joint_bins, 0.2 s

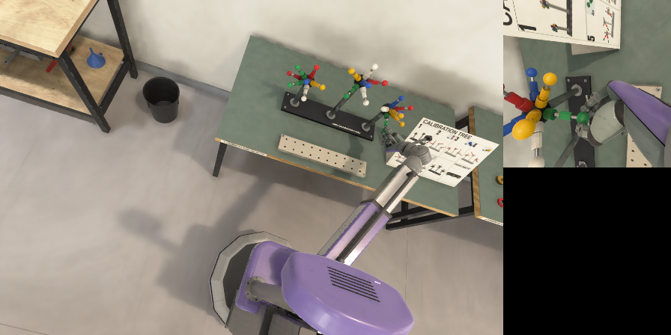R joints 24 100 183 34 -73 99, 806 -189 921, 71 67 -22, 7 -38 -92, 18, tips 15 30 122, 23 64 122, 7 63 125, -8 29 64, -17 31 57. Torso joints 454. Base. Camera -55 433 1960, 38 -7 -92, 32 -93 20

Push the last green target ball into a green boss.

128 128 128 128 128 128 8 128 128 128 128 128 128 128 128 128 128 128 128 128 128 128 128 128 128 128
